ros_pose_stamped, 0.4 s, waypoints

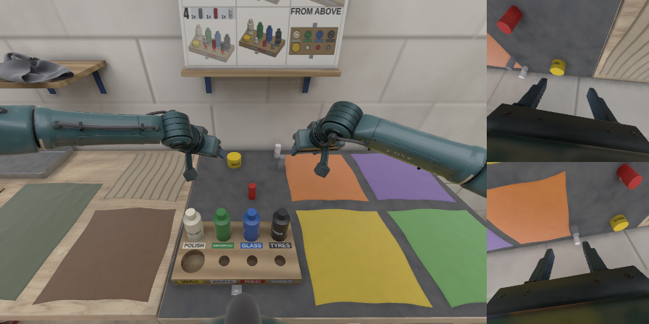R 606 -180 1007, 61 5 -79, -9 100 0, 54. L 621 104 992, 64 -17 -75, 25 97 0, 77. Base. Head 0 39. Camera 115 0 1364, 78 0 -63, 0 -100 0
right_pose: {position: {x: 0.6058, y: -0.1804, z: 1.0072}, orientation: {x: -0.041, y: 0.945, z: 0.014, w: 0.325}}
right_gripper: {position: 0.0543}
left_pose: {position: {x: 0.6205, y: 0.1036, z: 0.9918}, orientation: {x: 0.120, y: 0.927, z: -0.046, w: 0.353}}
left_gripper: {position: 0.0771}
base: {forward: 0.0000, left: 0.0000, turn_left: 0.000}
head: {pan: -0.001, tilt: 0.681}

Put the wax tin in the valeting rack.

right_pose: {position: {x: 0.6057, y: -0.1805, z: 1.0073}, orientation: {x: -0.042, y: 0.945, z: 0.015, w: 0.325}}
left_pose: {position: {x: 0.6765, y: 0.0515, z: 0.9666}, orientation: {x: 0.118, y: 0.917, z: -0.050, w: 0.378}}
base: {forward: 0.0002, left: 0.0000, turn_left: 0.000}
